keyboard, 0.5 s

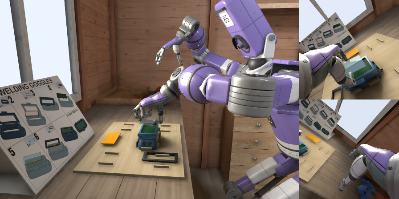R 103 61 1102, 0 100 0, -100 0 7, 96, tips 15 -12 123, 21 106 124, 4 106 125, -13 107 122. L -9 274 772, -14 99 4, 98 14 -13, 28, tips 17 -18 107, 16 -77 108, 6 -45 63, -10 -43 56. Camera 365, 0 23 97, 100 0 0

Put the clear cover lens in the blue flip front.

L> d2 f2 w3 i1 x15
